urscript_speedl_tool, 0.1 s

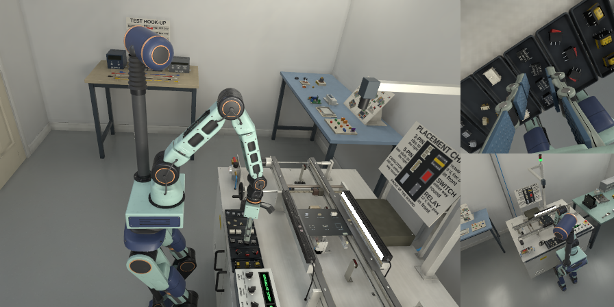R 173 1033 982, -2 99 -10, -18 -11 -98, 29. Base. Camera 1066, 5 53 85, 100 -9 0

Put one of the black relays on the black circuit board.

speedl(in_tool([-0.002, 0.001, 0.005, 0.00, 0.00, 0.00]), a=5)
rq_move(201)
set_base([0.000, 0.000, 0.00])
